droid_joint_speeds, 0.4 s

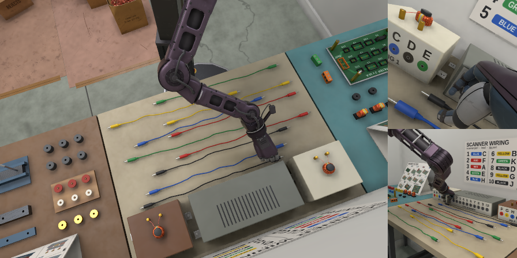R joints -39 42 15 95 -10 -38 100, 276 -525 36, 32 -7 -95, 39 -90 20, 16, tips 13 19 105, 13 59 105, 5 37 63, -8 34 55, -18 33 50. Torso joints 790. Base. Camera 64 -792 965, -7 35 -93, 100 6 -5

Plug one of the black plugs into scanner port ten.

[0.09, -0.02, -0.05, -0.10, -0.03, 0.04, -0.01, 0.80, 0.000, 0.000, 0.000, 0.000, 0.000, 0.000, 0.000, 0.000, 0.000, 0.000, 0.000, 0.000, 0.000, 0.000, 0.000, 0.000, 0.000, 0.000, 0.000]
